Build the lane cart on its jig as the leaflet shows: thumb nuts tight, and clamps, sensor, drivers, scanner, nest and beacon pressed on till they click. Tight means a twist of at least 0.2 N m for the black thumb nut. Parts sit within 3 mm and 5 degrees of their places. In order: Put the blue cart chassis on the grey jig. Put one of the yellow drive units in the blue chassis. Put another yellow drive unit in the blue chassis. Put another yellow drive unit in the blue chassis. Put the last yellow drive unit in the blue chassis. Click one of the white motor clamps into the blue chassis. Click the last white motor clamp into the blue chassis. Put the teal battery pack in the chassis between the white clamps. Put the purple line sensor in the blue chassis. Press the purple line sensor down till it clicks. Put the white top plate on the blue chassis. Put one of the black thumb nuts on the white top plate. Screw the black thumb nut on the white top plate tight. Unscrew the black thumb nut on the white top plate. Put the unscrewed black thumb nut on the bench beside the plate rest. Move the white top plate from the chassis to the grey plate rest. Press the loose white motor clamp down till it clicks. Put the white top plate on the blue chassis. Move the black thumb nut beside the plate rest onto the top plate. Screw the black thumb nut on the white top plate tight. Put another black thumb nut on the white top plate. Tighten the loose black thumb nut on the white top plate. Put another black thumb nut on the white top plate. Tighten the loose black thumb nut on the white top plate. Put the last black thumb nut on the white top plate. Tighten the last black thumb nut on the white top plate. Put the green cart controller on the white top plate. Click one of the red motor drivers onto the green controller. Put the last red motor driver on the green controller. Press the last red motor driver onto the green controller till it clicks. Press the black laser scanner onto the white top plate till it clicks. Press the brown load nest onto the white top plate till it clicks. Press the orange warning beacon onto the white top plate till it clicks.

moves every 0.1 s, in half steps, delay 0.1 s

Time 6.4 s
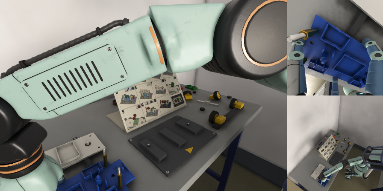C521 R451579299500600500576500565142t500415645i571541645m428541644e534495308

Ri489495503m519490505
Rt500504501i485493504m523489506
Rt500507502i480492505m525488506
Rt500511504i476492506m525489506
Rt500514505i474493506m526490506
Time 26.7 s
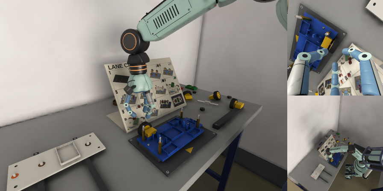C521 R499558372508600495436509576044t500470647i526515646m474515647e566463339

R500502500e504514498
R500502500
hold
hold
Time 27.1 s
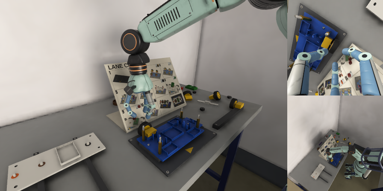C521 R499558372508600495436509576044t500470647i526515646m474515647e567466339

hold
hold
R510482514504504501500
R522466531511508502500
R546468557515514503500
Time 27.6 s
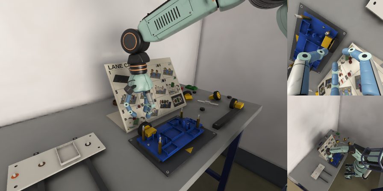C521 R500557374508600496436508577044t500470647i526515646m474515647e568465339

R569482581517516504500
R582492594518518505500
R583496595520518506500
R584498594520516506500
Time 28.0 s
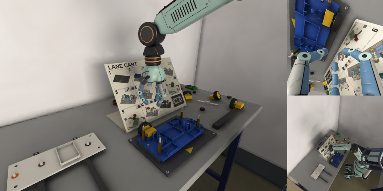C521 R513552390504600507446496584044t500470647i526515646m474515647e577459339

R585500596520516506500
R583502595520518506500
R583500595519518508500
R583500595519518508500
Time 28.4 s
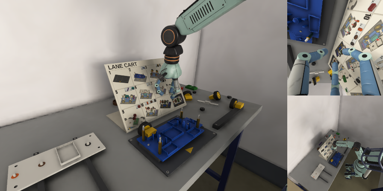C521 R532552412501598521458481589044t500470647i526515646m474515647e586456341

R585500596519518508500
R585500596518516509500
R583502595519516510500
R584504598519516510500
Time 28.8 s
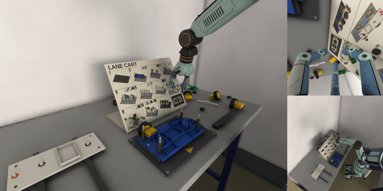C521 R550552433498594533471468590044t500470647i526515646m474515647e591455344

R579506595518516509500
R567510584516514508500
R550516569513512509500
R528518545510508507500
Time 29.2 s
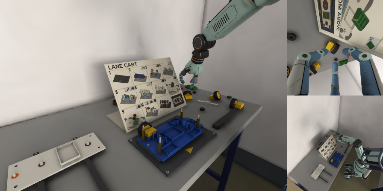C521 R567553453495589545485455588044t500470647i526515646m474515647e594457352

R510518521
R502512508504502501500
hold
R500500500500500500500
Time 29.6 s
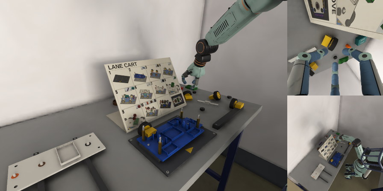C521 R571556460495587549490450586044t500470647i526515646m474515647e595459356

hold
hold
hold
R498522511
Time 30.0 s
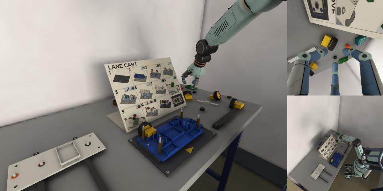C521 R571556460494587549490450586044t500470647i526515646m474515647e595459356

R496546524498500499500
R496556531
R496552528
R497538519
